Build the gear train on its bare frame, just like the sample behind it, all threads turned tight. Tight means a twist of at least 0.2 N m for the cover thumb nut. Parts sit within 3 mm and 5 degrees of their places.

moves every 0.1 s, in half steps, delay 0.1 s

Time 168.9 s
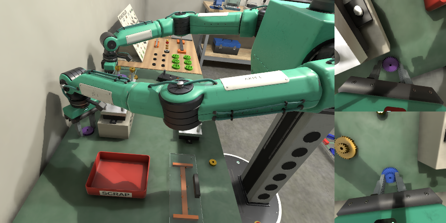C538 R441635470501600500505500400029e524562509 L435638383502600498443500418047e516565341

hold
hold
R504494500 L504494500
R504482500e498486490 L504482500e500484510
R502464500e496470490 L504464498e500468510
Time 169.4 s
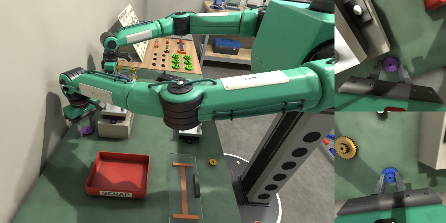C538 R442635470501600500505500400029e524562510 L435637383502600498443500418047e516565341

R502450498e496460490 L504450498e500460508
R504454498e496466490 L504454498e500464510
R502458498e498468490 L504460500e500468512
R502466500e498472488 L504466500e500470514
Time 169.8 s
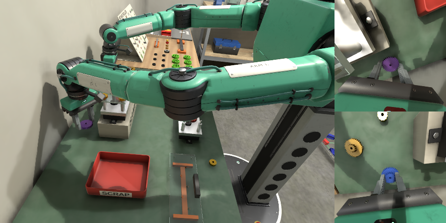C538 R442625470501600500505500400029e524554510 L435628383502600498443499418047e516557340

R502464500e498468488 L502464500e500468514
R504466500e498470490 L502466498e500470514
R504466498e498472490 L504466498e500472512
R504468498e498474488 L504468498e500472512
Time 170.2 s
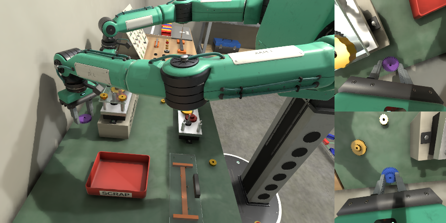C538 R442619470501600500505500400029e524547510 L435621383502600498443499418047e516550340

R502466500e498472488 L504466500e500472514
R502472500e498474486 L504472500e500474516
R502482500e498482486 L504482500e501480518
R504494498e498494486 Le500494516
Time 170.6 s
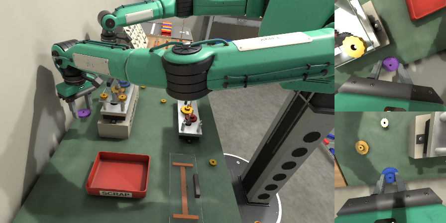C538 R441613470501600500505500400029e524540510 L435615383502600498443500418047e516543340

Re498502488
hold
hold
R520494499500498500500
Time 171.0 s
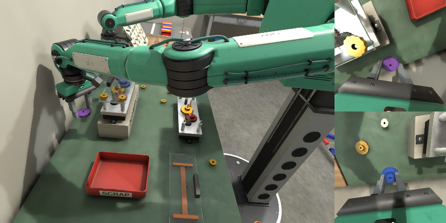C538 R441613470501600500505500400029e524539510 L435615383502600498443500418047e516542341

R538490501500496500500
R556488500500494500500
R568488500500492500500
R582488498500490500500e530492557
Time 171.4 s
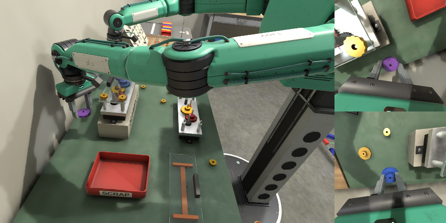C538 R450611470500600500508500400029e527539517 L435615383502600498443500418047e516542341

R592488493500490498500
R596486493500488498500
R596486493500488498500
R592488489500488498500
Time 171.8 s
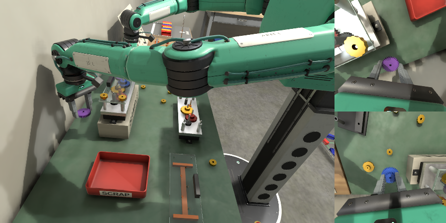C538 R469609469500600501517501401029e535537530 L435615383502600498443500418047e516542341

R589492481500488498500e525494531
R585492468500486500500e515494520
R581492456500486500500e504500506
R574494444500484498500e494506492
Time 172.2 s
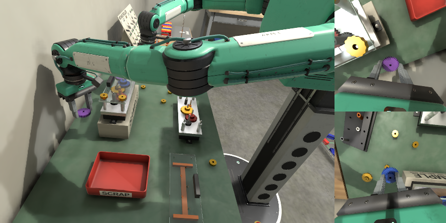C538 R487608465500600500526501403029e541536538 L435615383502600498443499418047e516542341

R568496436500484498500e485506482
R568498432500484500500e481508475
R572498432500484500500e479510471
R572496432500484500500e479510471
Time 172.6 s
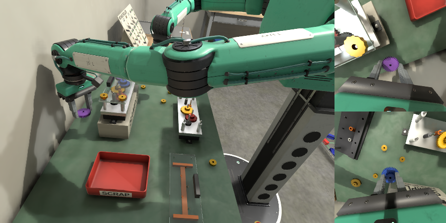C538 R502607452500600501537501407029e539537536 L435615383502600498443500418047e516542341

R570496434500484500500e477512467
R568494436500484498500e475510463
R570498436500484498500e473512459
R570500436498484500500
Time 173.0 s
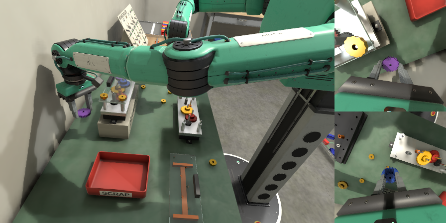C538 R516606438500600501547500412029e535539529 L435615383502600498443500418047e516542341

R572500438498484500500
R566498440500486500500
R556500444500488500500
R543510457500492500500
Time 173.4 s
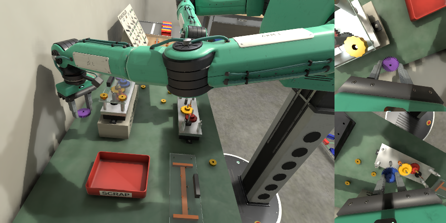C538 R531607425500600500557500418029e529542519 L435615383502600498443500418047e516542341

R531520473
R524520483500498500500
R516516490
R508508496
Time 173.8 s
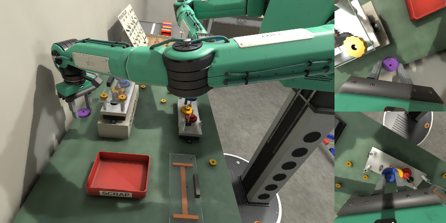C538 R537611420500600500559500419029e527546511 L435615383502600498443500418047e516542341

R504502498
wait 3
R502500502
R504502506
R506502506
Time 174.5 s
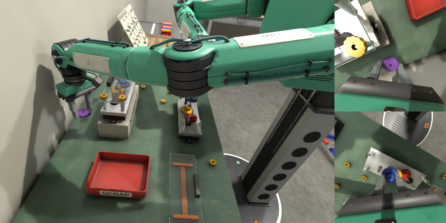C538 R537612420500600500559500419029e527547511 L435615383502600498443500418047e516542341

R506502504
R504500502
R504500502
R504502502
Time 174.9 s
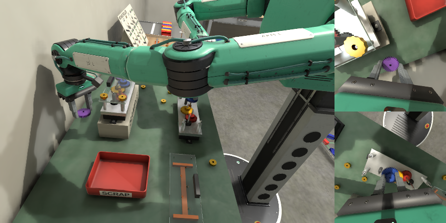C538 R538612420500600500559500420029e527548512 L435615383502600498443500418047e516542341

R504506500
R502508500
R502510498
R502510498
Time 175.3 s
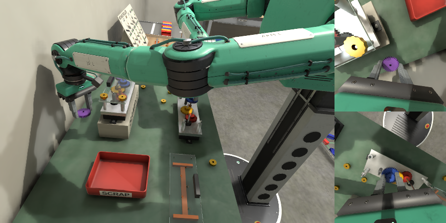C538 R538614421500600500559500420029e528548512 L435615383502600498443500418047e516542341

R502508500
R502508500
R502508500e500498500
R504506500
